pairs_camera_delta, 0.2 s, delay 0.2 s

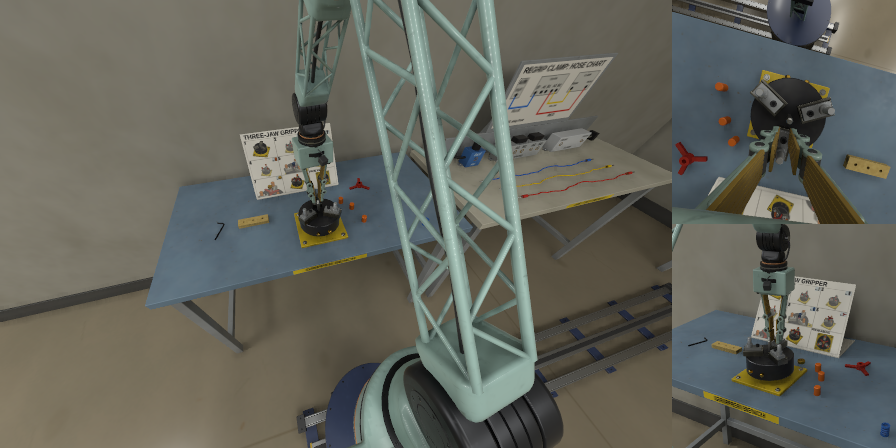R -78 -114 904, 0 67 75, -92 28 -26, 19. Camera 745, 0 -67 -74

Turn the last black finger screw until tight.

position x=+5 y=-3 z=+3 rotation rx=+0.0 ry=-24.3 rz=-27.3
